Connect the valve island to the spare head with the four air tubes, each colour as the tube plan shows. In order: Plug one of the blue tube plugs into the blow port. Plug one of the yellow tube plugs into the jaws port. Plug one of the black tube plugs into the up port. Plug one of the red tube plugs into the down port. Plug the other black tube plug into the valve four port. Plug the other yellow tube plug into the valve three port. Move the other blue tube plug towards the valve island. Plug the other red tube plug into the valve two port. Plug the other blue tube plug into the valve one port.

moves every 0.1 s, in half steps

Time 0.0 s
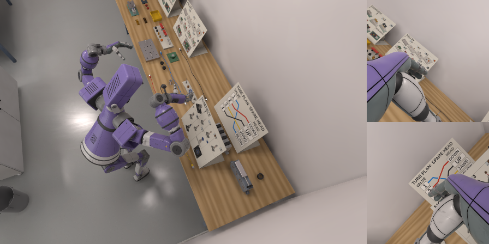C563 R505777446525540588590525463096t515488623i521606624m504606625r487607622e500791358 L408784527588536471466506406096t515512623i521394624m504394625r487393622e320834516

Lr500501500
R487508518505492508500 L499504532493496495500t500494501i500506501m500506500r500506500
R465518549514478518500 L497508580482488487500t500489501i500511501m500512500r500512500
R449526568521470529500 L500522618471484481500t500489501i500512501m500512500r500512500
R439526571523466534500 L506538631467484481500t500487500i500512500m500512500r500512500
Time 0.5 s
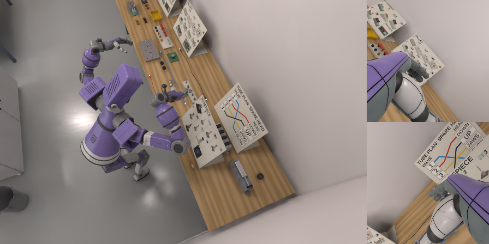C563 R496781456504532595589542482096t515488623i521606624m504606625r487607622e502793361 L408786546594523473474494404081t515501624i521406626m504405625r488405622e322838515

R433524564524466539500 L520558627465484485500t500488500i500511500m500512500r500512500
R429520557522468543500e507518515 L536574619465486491500t500488500i500511500m500512500r500512500
R430514549522470545500e505516510 L555580598467492496500t500489500i500510500m500511500r500511500
R431510540522470545500 L569578577472496500500t500488500i500506500m500502500r500505500
R434504533522472545500 L583562551479502505500t500499500i500501500m500502500e546486532
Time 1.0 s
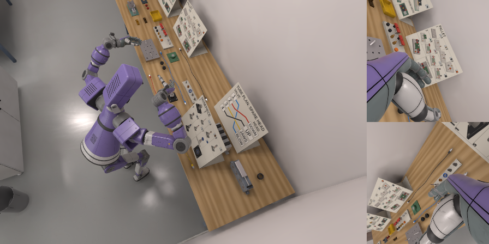C563 R475784470469506595565574517096t515488623i521606624m504606625r487607622e504799365 L422806573596511475479466408049t515483624i521421626m504419625r488420622e327838518

R439498526519474546500 L592534522491508507500t500501500i500501500m500501500r500502500e563488537
R441494520517476547500 L604508496500512511500t501487498i500510499m500507499e580486539
R443490515518476549500 L620488477506518513500t500499500i500502500m500502500
R449486511517476551500 L634470463511520515500t500491499i500505499m500503499
R457482505515478551500 L635460455514518518500t499507500i500496500m500499500
